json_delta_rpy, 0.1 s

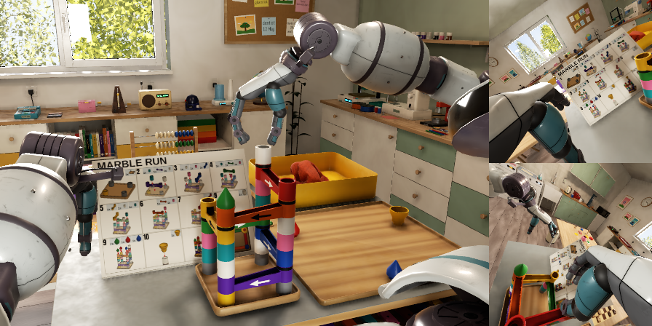R 749 67 366, 0 0 -100, 70 71 0, 44, tips 21 26 153, 33 90 154, 9 90 155. L 807 445 205, 20 -6 -98, -94 26 -21, 119, tips 22 14 152, 30 -130 154, 6 -130 154. Camera -97 578 604, 83 -47 -29, -49 -87 1

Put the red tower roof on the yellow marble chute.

{"right": {"position": {"x": 15.6, "y": -23.7, "z": -0.7}, "grip": 0.38}, "left": {"position": {"x": 0.1, "y": -0.1, "z": 0.0}}}
